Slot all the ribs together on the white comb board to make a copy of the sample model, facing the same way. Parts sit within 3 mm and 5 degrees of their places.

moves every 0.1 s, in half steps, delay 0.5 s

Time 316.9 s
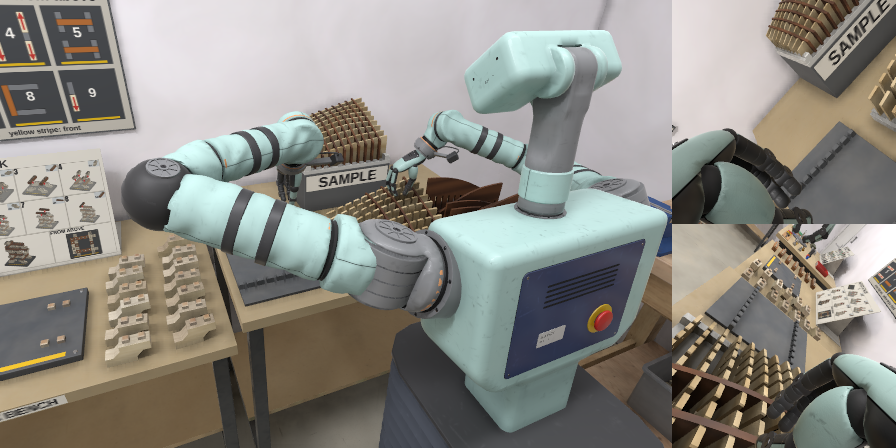C531 R548623506498600499401498489013t513527605i518552606m503552606e637598489 L477606457500600501540501408012t513473605i518449605m503448605e446560371

R553496525500532500500
R553500525502534499500
R553502525502534499500
R553504525500532500500
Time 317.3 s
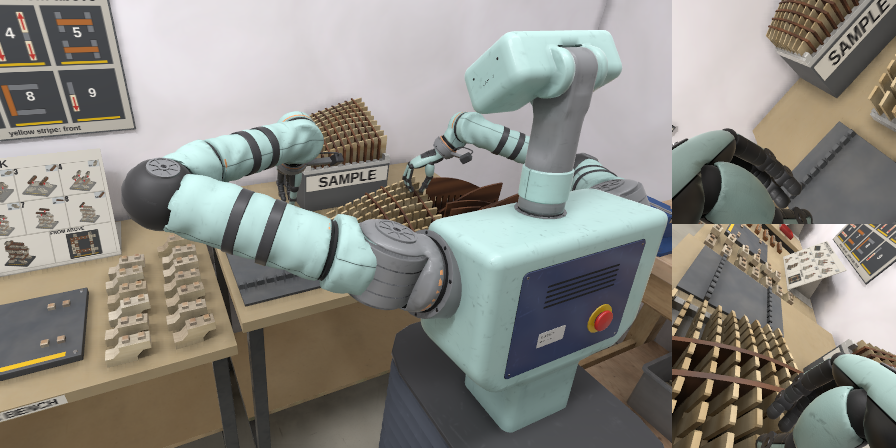C531 R560623512498600500401498515013t513527605i518552606m503552606e650596486 L477606457500600501540501408012t513473605i518449605m503448605e446560371

R553504525500532500500
R553504525502532499500
R553502525502532499500
R553502525502532499500
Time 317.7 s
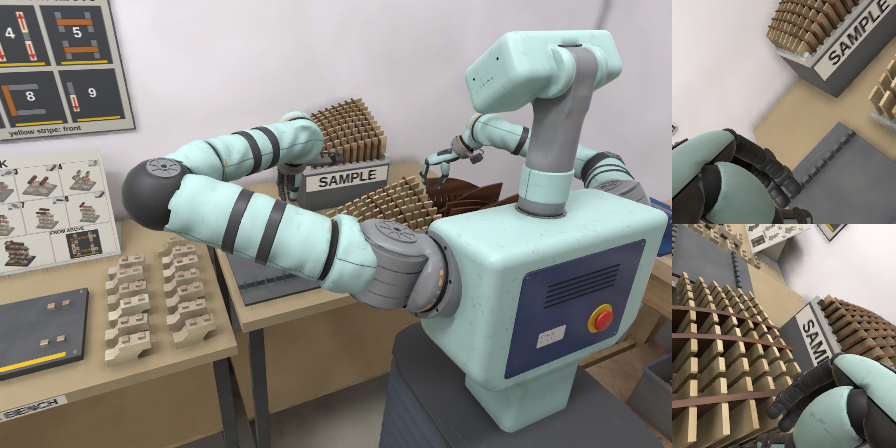C531 R572623518498600501408497540013t513527605i518552606m503552606e660593482 L477606457500600501540501408012t513473605i518449605m503448605e446560371

R552504523500534500500
R552504523501534502500
R552506523502532499500
R549504521502530499500
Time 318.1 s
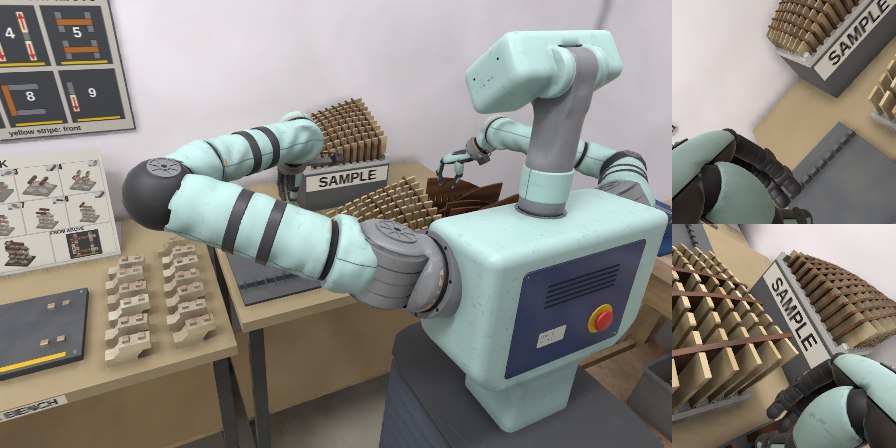C531 R584625523498600502421497561013t513527605i518552606m503552606e669590478 L477606457500600501540501408012t513473605i518449605m503448605e446560371

R545502518500526500500
R538502518500522500500
R531502514502520499500
R527500510502516499500
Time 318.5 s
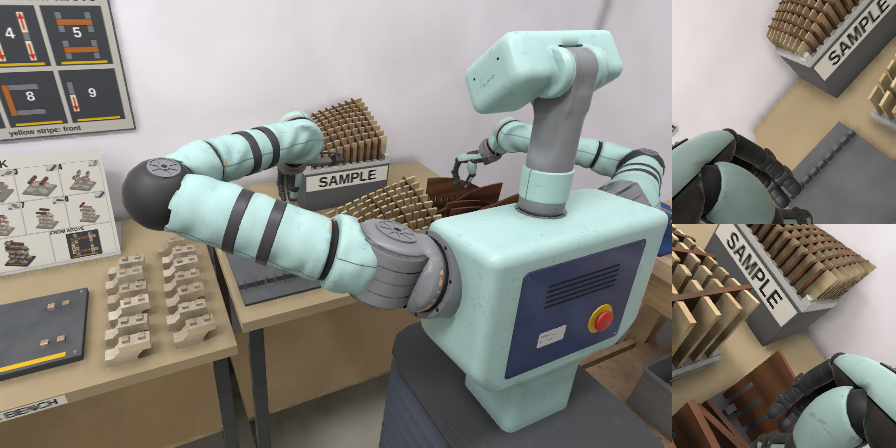C531 R596626529498600503439496579013t513527605i518552606m503552606e675587473 L477606457500600501540501408012t513473605i518449605m503448605e446560371

R520500507500512500500
R514500504500510500500
R508500502502506499500
hold
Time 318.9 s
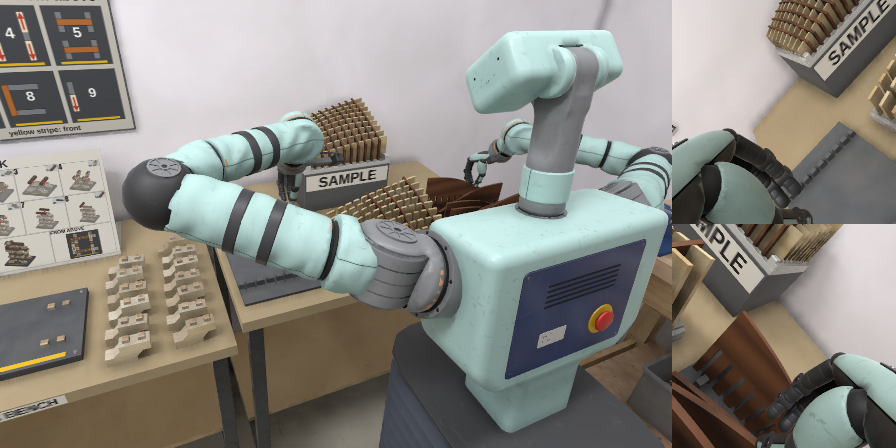C531 R605628534498600503456496590013t513527605i518552606m503552606e678585471 L477606457500600501540501408012t513473605i518449605m503448605e446560372

R501496497
hold
hold
hold
